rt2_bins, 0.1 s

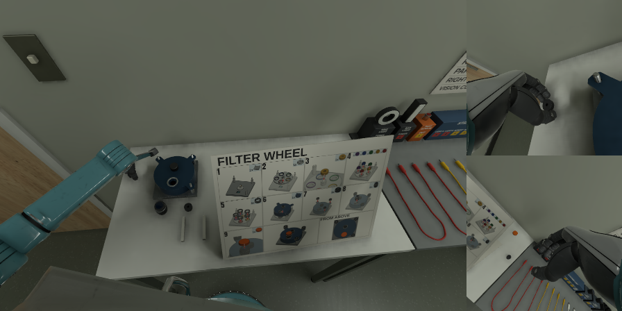R 468 -438 343, 0 0 -100, 92 39 0, 34, tips 15 22 125, 24 72 125, 6 71 125. L 447 425 15, 0 0 -100, -56 -83 0, 30, tips 15 -24 124, 24 -69 125, 6 -69 125. Base. Head 10 52. Camera 121 13 619, 60 11 -79, 18 -98 0

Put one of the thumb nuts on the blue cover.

0 128 128 128 128 128 128 163 128 128 128 128 128 128 128 128 128 128 128 128 128 128 128 193 128 126 128 128 130 128 128 131 128 128 128 128 128 128
